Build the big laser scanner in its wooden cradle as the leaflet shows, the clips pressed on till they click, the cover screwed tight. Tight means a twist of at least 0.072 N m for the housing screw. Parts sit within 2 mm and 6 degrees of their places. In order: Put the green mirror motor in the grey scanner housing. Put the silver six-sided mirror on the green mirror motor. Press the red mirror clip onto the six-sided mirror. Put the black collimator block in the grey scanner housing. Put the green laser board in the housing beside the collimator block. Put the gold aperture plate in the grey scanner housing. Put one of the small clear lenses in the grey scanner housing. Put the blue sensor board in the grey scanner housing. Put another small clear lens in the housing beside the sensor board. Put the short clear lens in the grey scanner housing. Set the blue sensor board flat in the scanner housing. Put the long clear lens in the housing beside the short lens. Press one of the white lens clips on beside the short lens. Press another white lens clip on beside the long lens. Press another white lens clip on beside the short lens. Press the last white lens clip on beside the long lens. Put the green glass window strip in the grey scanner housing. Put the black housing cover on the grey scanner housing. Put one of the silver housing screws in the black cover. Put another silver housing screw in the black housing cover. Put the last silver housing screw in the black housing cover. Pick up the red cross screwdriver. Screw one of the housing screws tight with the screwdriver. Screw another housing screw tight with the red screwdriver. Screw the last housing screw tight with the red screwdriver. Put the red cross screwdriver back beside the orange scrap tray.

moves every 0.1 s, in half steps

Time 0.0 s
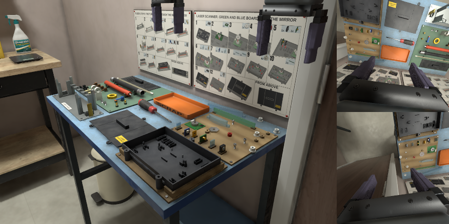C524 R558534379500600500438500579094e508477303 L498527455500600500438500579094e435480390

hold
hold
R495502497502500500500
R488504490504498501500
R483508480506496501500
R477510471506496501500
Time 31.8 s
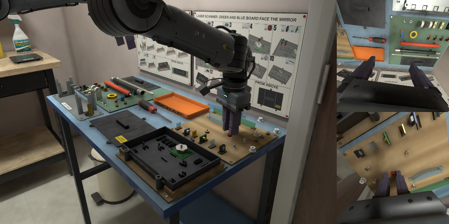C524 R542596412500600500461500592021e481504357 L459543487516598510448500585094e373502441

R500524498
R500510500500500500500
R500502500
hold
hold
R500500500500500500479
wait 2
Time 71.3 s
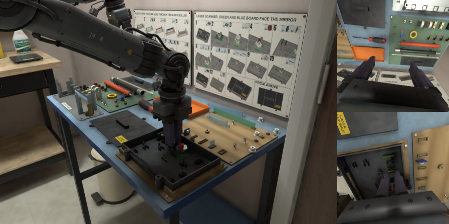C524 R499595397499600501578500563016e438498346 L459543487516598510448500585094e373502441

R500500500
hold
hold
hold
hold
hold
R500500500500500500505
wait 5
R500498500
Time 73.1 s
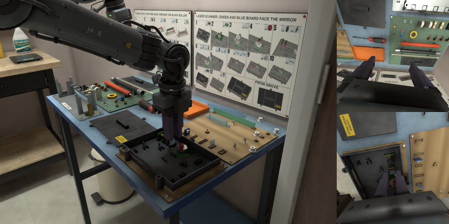C524 R499589398499600501578500563021e437498344 L459543487516598510448500585094e373502441

R518470525
R531484546500502500500
R538496559
R536502559500502500500
R530502548498502498500
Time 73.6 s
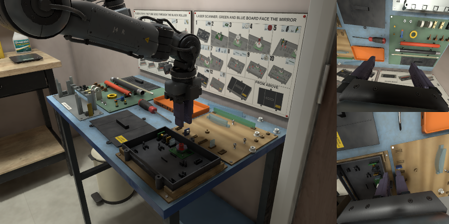C524 R508586411499600500579500561021e447502349 L459543487516598510448500585094e373502441

R521502533
R513500518500502500500
hold
hold
R500500500
hold
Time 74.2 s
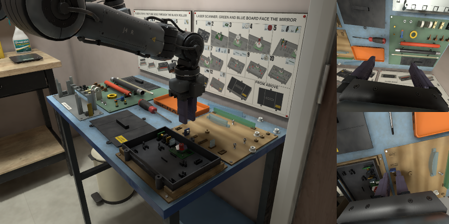C524 R510586414500600500580500561021e451503353 L459543487516598510448500585094e373502441

R500504500500498500508
R500514500500496500500
R500524500500496500500
R500532500500496500500
R500534498
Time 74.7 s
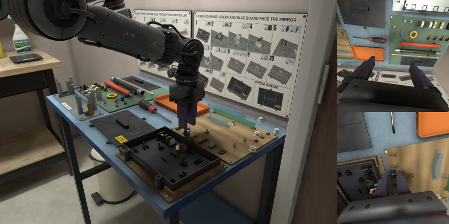C524 R510591414500600500578500563029e451503355 L459543487516598510448500585094e373502441

R500528498
R500520500
hold
R500502500
hold
hold
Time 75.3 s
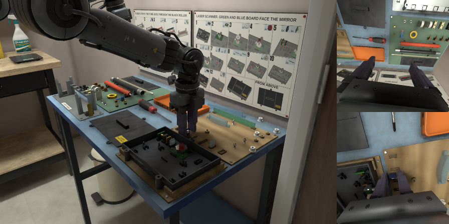C524 R510596414500600500578500563029e452504357 L459543487516598510448500585094e373502441

R500500500500498500488
hold
hold
hold
hold
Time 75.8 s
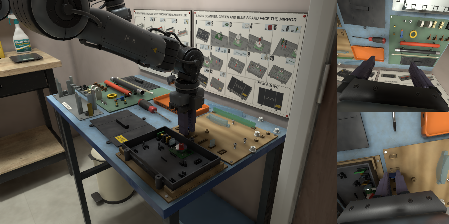C524 R510596414500600500577500564020e452504357 L459543487516598510448500585094e373502441

hold
R500498500
R500496500
R500492500
R500488500
R500482500
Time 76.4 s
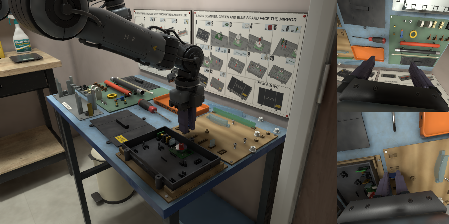C524 R510593414500600500577500564020e451503356 L459543487516598510448500585094e373502441

R500476500
R500468498500498500500
R501454496500490500500
R503452491500476500500
R503474483500456500500
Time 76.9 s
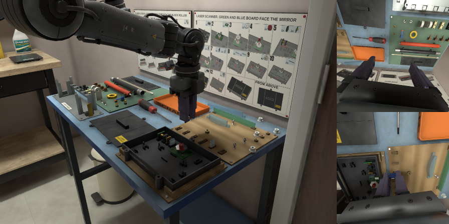C524 R510583413500600500568500574020e451503350 L459543487516598510448500585094e373502441

R504494477500442500500
R504500475500438500500
R504500477500438500500
R504500477500438500500
R506500477500438500500
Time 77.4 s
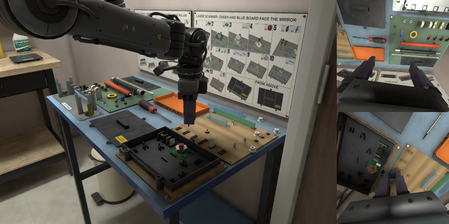C524 R511583406500600500515500599020e451502344 L459543487516598510448500585094e373502441

R506500475500438500500
R504502475500438500500e509496480
R504502477500438500500e511498480
R506500475500438500500e509498482
R504500477500438502500e510498484
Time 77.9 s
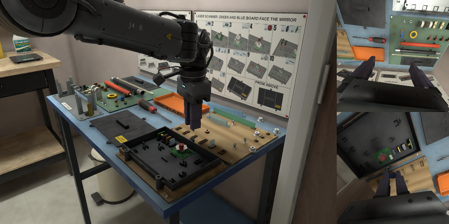C524 R513583400500600500457500590020e453501338 L459543487516598510448500585094e373502441

R504500477500438502500e514496484
R506500477500438500500e515496481
R504502475500438500500e519496477
R504502475500440500500
R504500477500440500500
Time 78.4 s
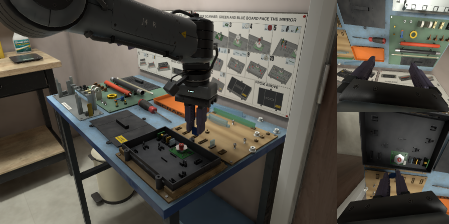C524 R514583393501600500414500550020e459500332 L459543487516598510448500585094e373502441

R504500477500438500500
R504500477500438500500
R506500477500438500500
R506502477500438502500
R504502477500438502500
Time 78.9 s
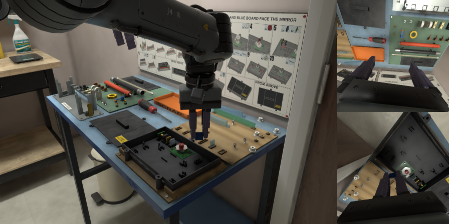C524 R516583387500600500400500493020e469497324 L459543487516598510448500585094e373502441

R504500477500438500500
R504500475500438500500
R506502471500440500500
R508510460500446500500
R509516454500460500500
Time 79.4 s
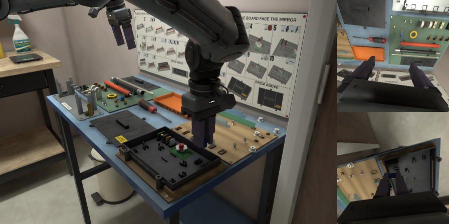C524 R517585378500600500419500442020e483489313 L459543487516598510448500585094e373502441

R508516458500480500500
R504512471
R502506486
R501502496500500500500
hold
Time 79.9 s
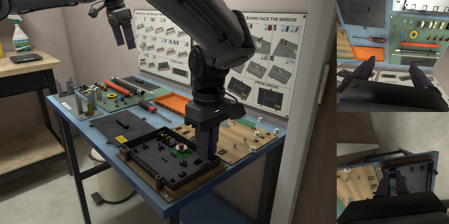C524 R518587372500600500422500437020e485485309 L459543487516598510448500585094e373502441

hold
R500502502
R500504502498498498500
R500508502497498496500
R498510502497498496500
R498510502495498497500
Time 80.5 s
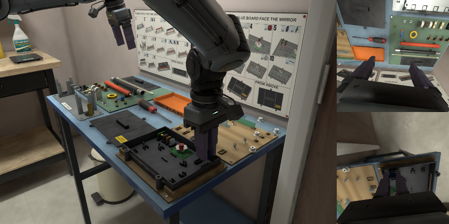C524 R518589373502600498423501436020e485486310 L459543487516598510448500585094e373502441

R500510502
R500510502
R500510500
R500510500
R500512500
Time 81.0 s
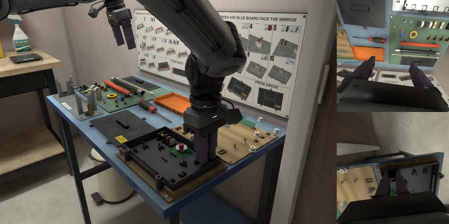C524 R518592373503600497423500436020e486487311 L459543487516598510448500585094e373502441

R500512500
R498510502
R498512500
R500500500
hold
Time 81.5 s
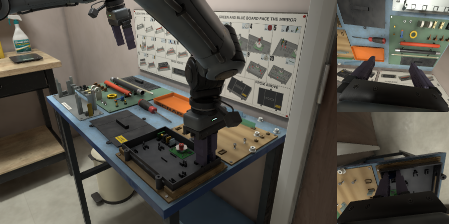C524 R518593373503600497423500436020e486487312 L459543487516598510448500585094e373502441

hold
hold
hold
hold
R498494500
R498492500
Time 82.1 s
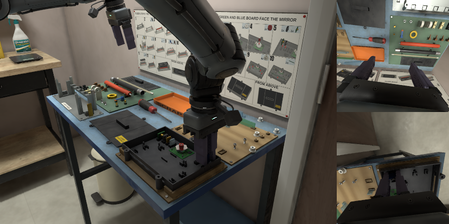C524 R518592373503600497423500436020e486487311 L459543487516598510448500585094e373502441

R500494500
hold
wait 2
R500502500
R500506500
R500510500
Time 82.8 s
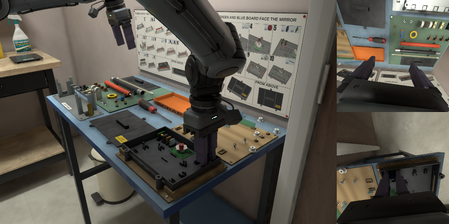C524 R518592373503600497423500436020e486487311 L459543487516598510448500585094e373502441

R500510500
R500510500
R500510500
R500500500
hold
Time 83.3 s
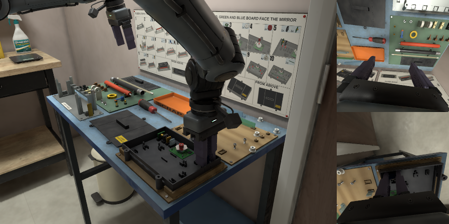C524 R518594373503600497423500436020e486487312 L459543487516598510448500585094e373502441

hold
hold
hold
hold
R500492500
R500486500
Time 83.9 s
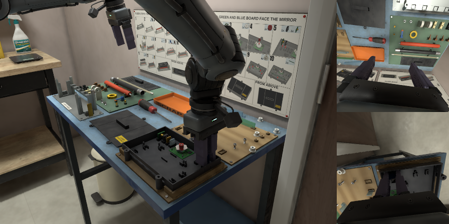C524 R518593373503600497423500436020e486487312 L459543487516598510448500585094e373502441

R500490498
hold
hold
hold
R500502500500502500500
R500506498500506500500
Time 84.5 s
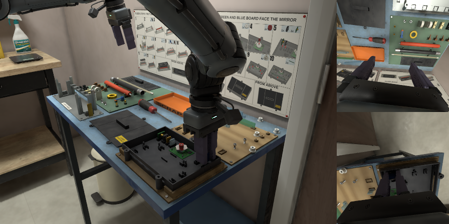C524 R518592373503600497423500436020e486487311 L459543487516598510448500585094e373502441

R500508498
R500510500
R500510502
R500510502
R500510500
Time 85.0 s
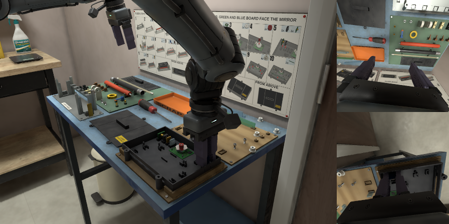C524 R518594373503600497422500438020e486487312 L459543487516598510448500585094e373502441

R500500500
hold
hold
hold
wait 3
R502500498
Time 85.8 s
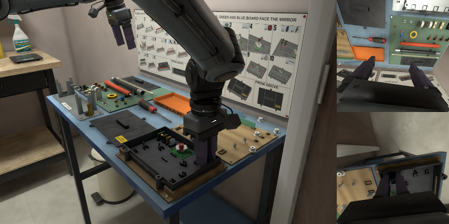C524 R518594373503600497422500438020e486487312 L459543487516598510448500585094e373502441

R503502495
R503506495
R502508500
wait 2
R500502500500500500515
R500502500500500500504
hold
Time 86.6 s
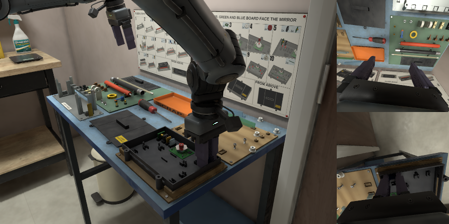C524 R519595372503600497422500438020e486487312 L459543487516598510448500585094e373502441

hold
hold
hold
hold
R500496500
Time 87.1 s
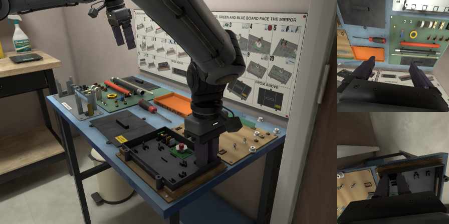C524 R519595372503600497422500438024e486487312 L459543487516598510448500585094e373502441

R500494500
R500490498
R500486500
R500480500
R502476500
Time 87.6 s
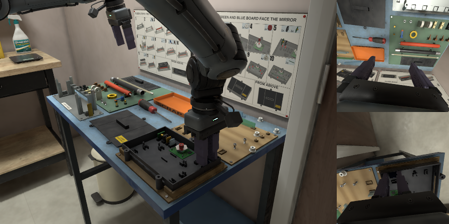C524 R518592372503600497422500438024e486486311 L459543487516598510448500585094e373502441

R506470511
R508466527
R515478554502502502500
R524494575505504503500
R525502583503504504500
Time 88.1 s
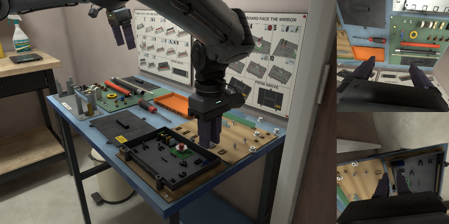C524 R522586383502600499421501439024e487491318 L459543487516598510448500585094e373502441

R522502576503504504500
R517502558
R512500537
R507500519500502500500
hold
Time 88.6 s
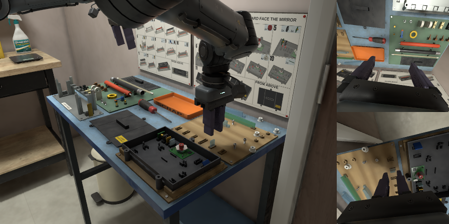C524 R526586397500600500419500441024e490496330 L459543487516598510448500585094e373502441

hold
hold
R498510500500498500500
R498522500500494500500
R498532500
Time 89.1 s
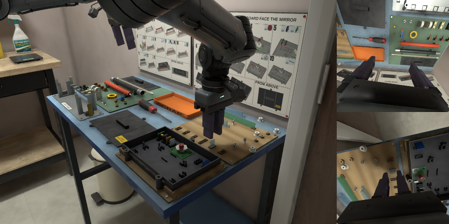C524 R526589397500600500421500439024e491496331 L459543487516598510448500585094e373502441

R500534500500496500500
R500530500
R500522500
R500512500
hold
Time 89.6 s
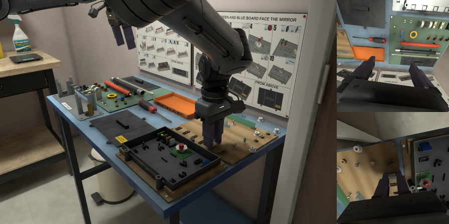C524 R526596397500600500421500438024e492496332 L459543487516598510448500585094e373502441

hold
R500498500502500500489
hold
hold
hold
hold
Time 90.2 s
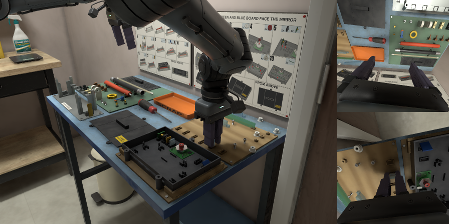C524 R526595397500600501421500438016e492496332 L459543487516598510448500585094e373502441

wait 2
R500498500
R500494500
R500488500
R500484500
R500478500
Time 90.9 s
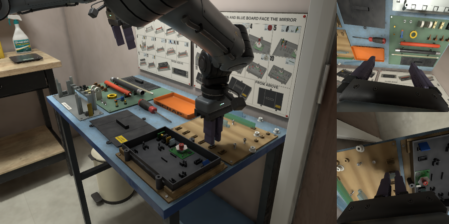C524 R526593397500600501421500438016e492496331 L459543487516598510448500585094e373502441

R498472498
R495460493e483502493
R489456483
R475470459498500500500
R462490437
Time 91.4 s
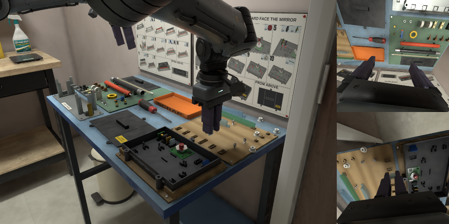C524 R523583392500600500421500438016e488495325 L459543487516598510448500585094e373502441

R457508430
R462516437
R475516455
R483512472
R492506487
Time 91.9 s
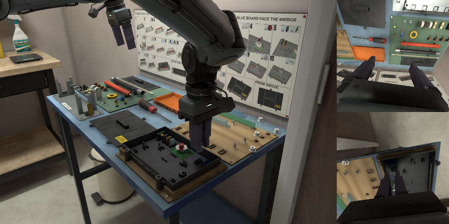C524 R515586378500600500421500438016e484488312 L459543487516598510448500585094e373502441

hold
hold
R500502502
R500506502
R498508502
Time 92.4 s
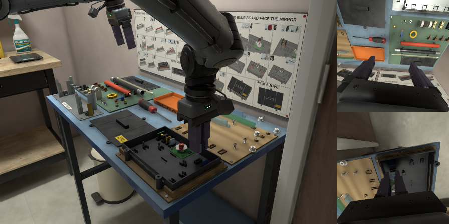C524 R514588378500600500421500438016e484488312 L459543487516598510448500585094e373502441

R498510502
R498510502
R500510502
R500510500
R500512500
